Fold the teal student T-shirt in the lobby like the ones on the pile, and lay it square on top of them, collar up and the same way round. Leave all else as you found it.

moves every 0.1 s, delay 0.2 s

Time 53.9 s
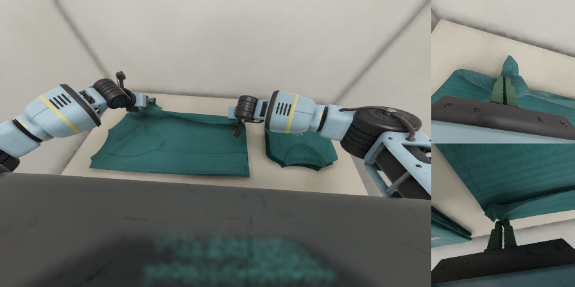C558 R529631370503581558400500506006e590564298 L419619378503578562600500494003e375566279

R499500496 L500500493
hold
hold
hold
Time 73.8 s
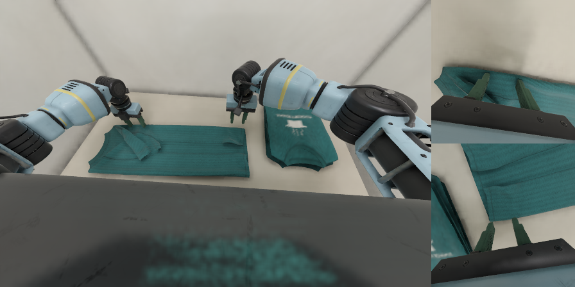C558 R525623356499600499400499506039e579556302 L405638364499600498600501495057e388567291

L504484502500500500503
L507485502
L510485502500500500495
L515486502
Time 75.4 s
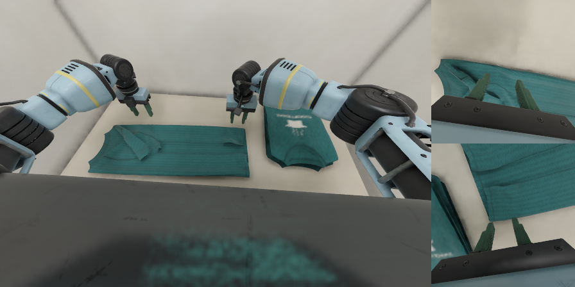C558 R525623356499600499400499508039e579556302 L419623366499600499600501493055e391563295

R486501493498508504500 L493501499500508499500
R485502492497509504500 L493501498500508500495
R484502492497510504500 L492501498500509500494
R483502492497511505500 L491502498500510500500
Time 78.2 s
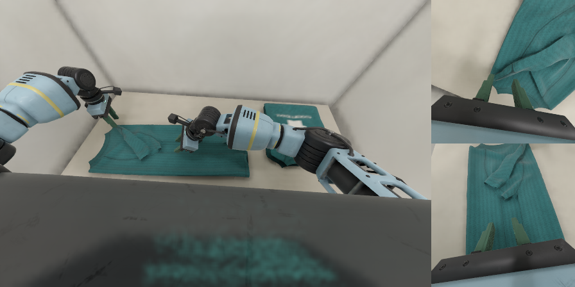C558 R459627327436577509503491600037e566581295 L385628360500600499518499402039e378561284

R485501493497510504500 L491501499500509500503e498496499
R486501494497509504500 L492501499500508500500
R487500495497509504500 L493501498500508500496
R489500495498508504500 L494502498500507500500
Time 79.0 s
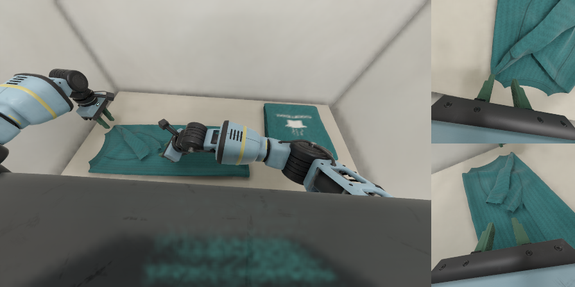C558 R448628322432570520528500596037e560588291 L379629358500600499494499400036e376560283

R500500500
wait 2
L501500501
L503500502 B500501501
L506500502500501500500 B500503503
L509500502 B501505505
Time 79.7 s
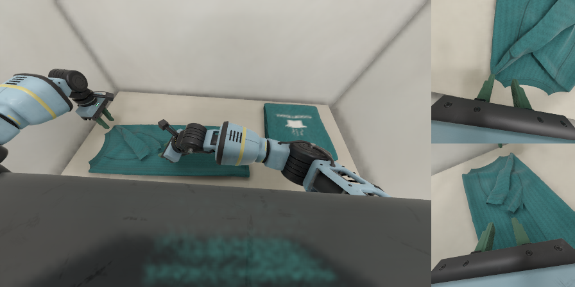C558 R448628322432570520528500596037e560588291 L379629358500600499494499400036e376560283

L511501503500501500500 B501507506
L514501505500501500500 B501508507
L517500505500502500500 B501509508
L520499505500502500500 B501510509
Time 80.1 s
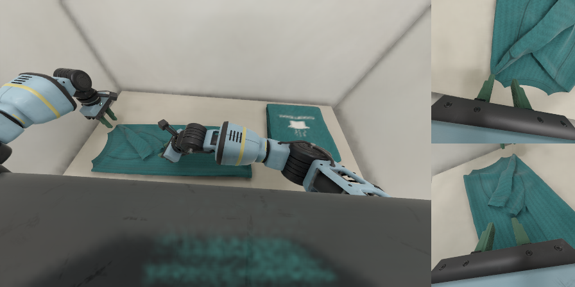C558 R448628322432570520528500596037e559588291 L384629360499600499493499400036e377561285

L522500506500502500500 B501511510
L524500506500502500500 B501513511
L526500507500502500500 B502514512
L527500507500503500500 B502514513
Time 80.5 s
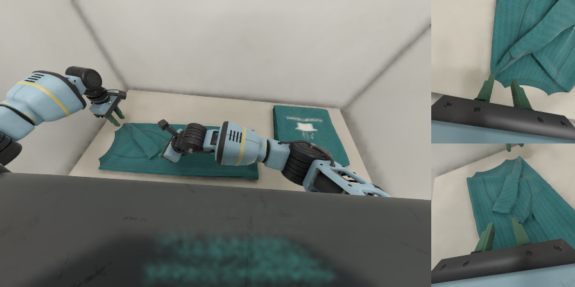C558 R448628322432570520528500596037e559588291 L393629362499600499490499401036e380562288

L529501507500503500500 B502515514
L530500506500503500500e512499511 B502515514
L530500506500503500500 B502516514
L531500506500503500500 B501516515
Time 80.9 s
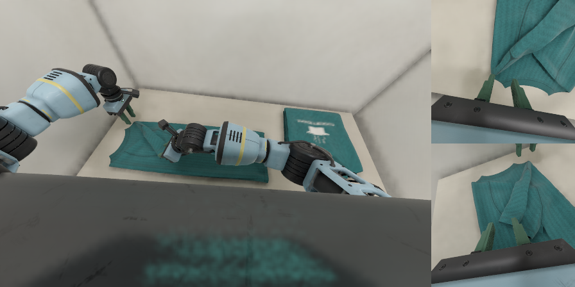C558 R448628322432570520528500596037e559588291 L405629365499600499486499401036e385563292

L531500505500503499500 B501516515
L531499505500503500500 B502516514
L531499505500503500500 B502516514
L530500505500502500500 B502515514
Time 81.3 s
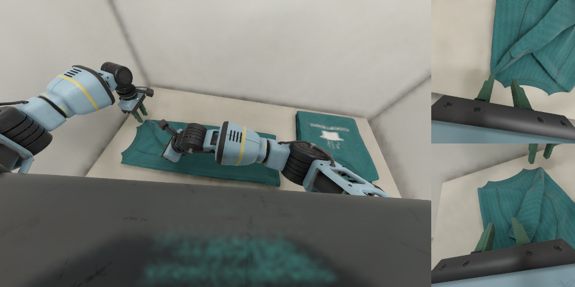C558 R448628322432570520528500596037e559588292 L419629367499600499481499402036e392563297

L528501504500502500500 B502514513
L527500503500503500500 B501514512
L526500502 B501513512
L523500502500502500500 B502512511
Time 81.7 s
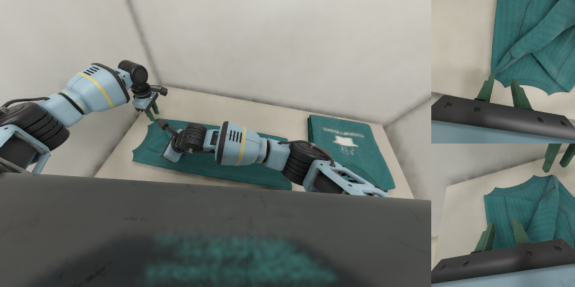C558 R448628322432570520528500596037e559588291 L432629369499600499477499403036e400564301

L521500502500502500500 B502511510
L519500502500502500500 B501510509
L517500501500502500500e510497505 B501509508
L514500501 B501507506
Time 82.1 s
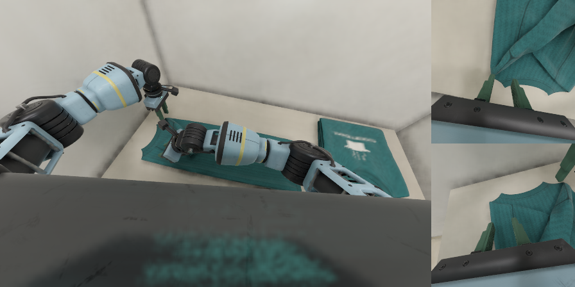C558 R448628322432570520528500596037e559588291 L442629370499600499474498403036e406565303

L510500501500501500500 B500505505
L508500501 B500504504
L505499500
hold
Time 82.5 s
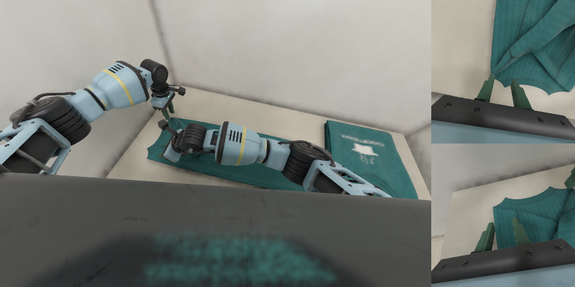C558 R448628322432570520528500596037e560588291 L448629371499600499472498404036e410564305

hold
hold
L500500500
hold
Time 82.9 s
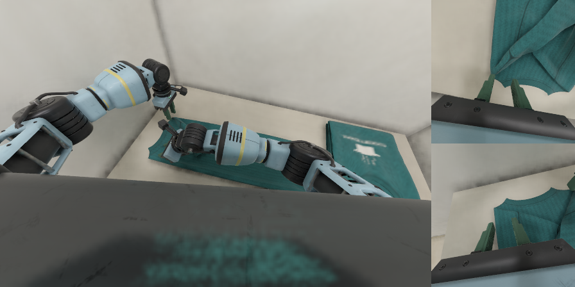C558 R448628322432570520528500596037e560588291 L448629371499600499472498404036e410564305

hold
R499500500
R495500501 L499502500
R490500503 L497504499
R487501504 L496505499
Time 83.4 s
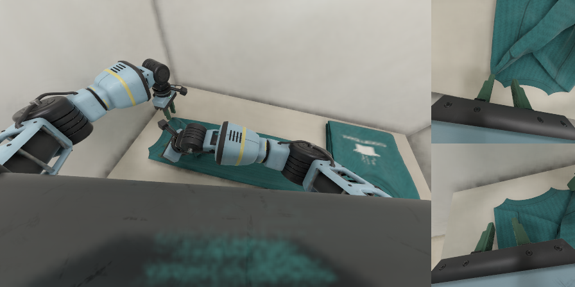C558 R447628322432570520528500596037e559588291 L448629371499600499472499404036e410565305

R485502505 L497506500501500499500
R485503505 L498507500
R485504504 L498508499
R486504504 L498509499
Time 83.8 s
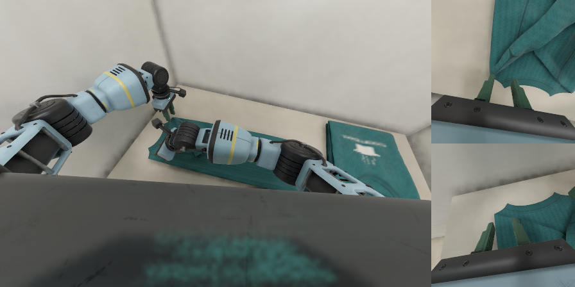C558 R441629324432570520528500596037e552587291 L447632371500600500472500404036e409566305

R488505504 L498509499500501500500
R489508503 L499508500
R491510502 L500508500
R493511502 L500508500
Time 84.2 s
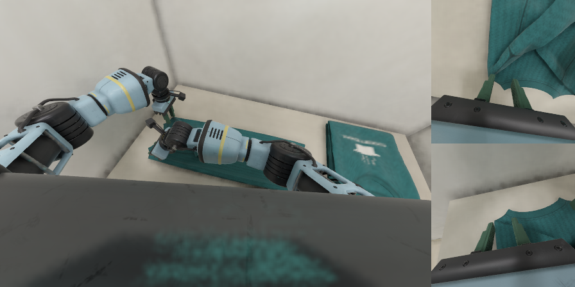C558 R435631326432570520528500596037e545587290 L446635370500600500471500404036e409568304

R494512502 L500507500
R496512501 L500507500
R497511500 L500505500
L500503500
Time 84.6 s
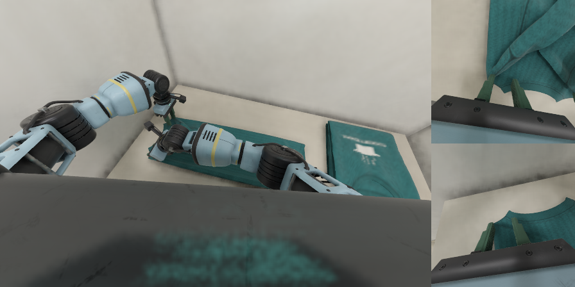C558 R432636327432570520528500596037e541587288 L446639370500600499471499404036e410569304

hold
R500500501
hold
R500500500
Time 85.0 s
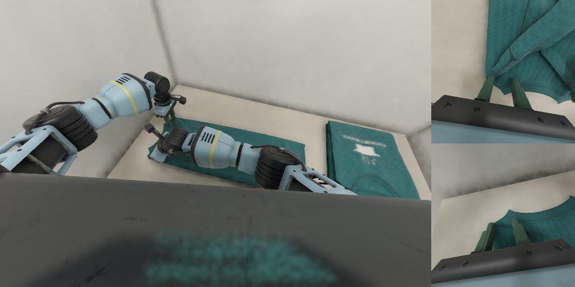C558 R432638327432570520528500596037e540588287 L446639370500600500471500404036e411569304

hold
R500503500 L499503500
R499506500 L499506500
R498505500 L500506500
R499503500 L501504500
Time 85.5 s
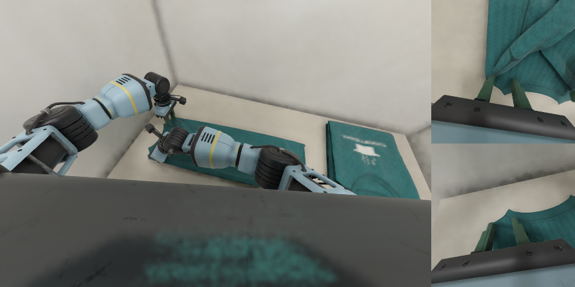C558 R432639327432570520528500596037e540588287 L446641370500600500471499404036e411570304

R499503500 L501503500
R499503501 L501503499
R499502501 L501503499
R499503501 L501504500
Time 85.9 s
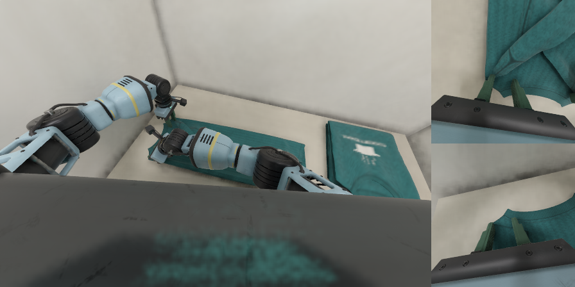C558 R431641327432570520528500596037e539589286 L446642370500600500471500404036e411571304

R499503500
L501503499
R500503501
hold
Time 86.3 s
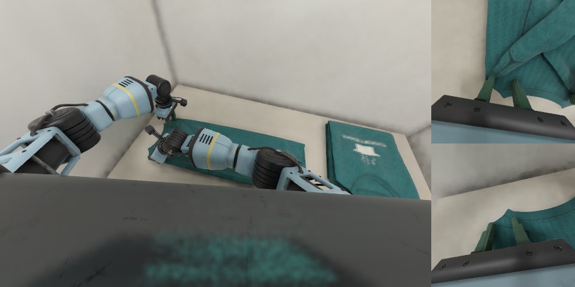C558 R431641327431570520528500596037e538589286 L447643370500600500472500404036e412571304

R500503500
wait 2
R500503501500500499493 L500503499499500500495
hold
R500503501501501498490 L500504498499500500493
R501503502
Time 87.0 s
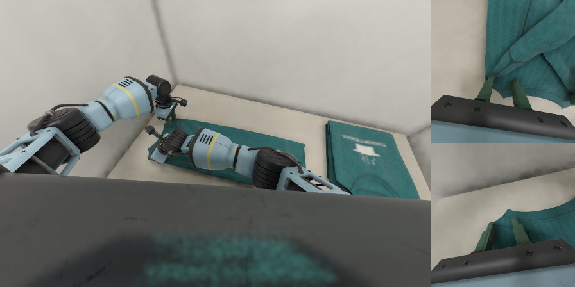C558 R431641327431570520528500596031e538589286 L447642370500600500472500404031e411571304

R501503503500500499494 L499503498499500500496
R501504503500500499500 L499503498
R501504503501500499495 L499504497499500500494
R502503503
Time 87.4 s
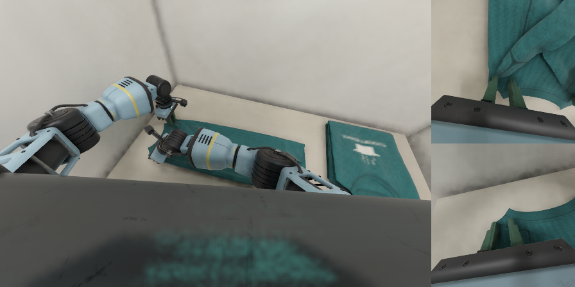C558 R431641327432571520529500596022e538588286 L447642370500600500472500404022e411571304

R502504503500501499496 L498504498499500501496
R501504503 L498504498
R501504503500500499496 L499504497499500500496
hold
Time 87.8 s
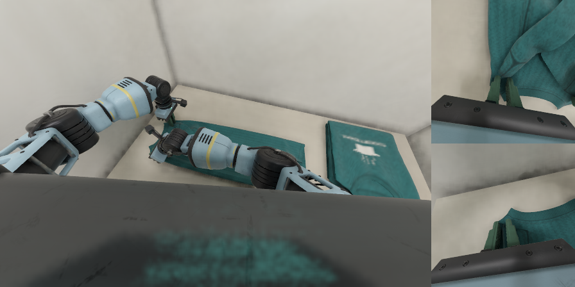C558 R431641328432570521529500596014e538588286 L447643370500600500472500404013e410571303

R502503503500500499497 L498504498499500501497
R502504504 L498504498
L498504498
R501504503 L498504497499500500495
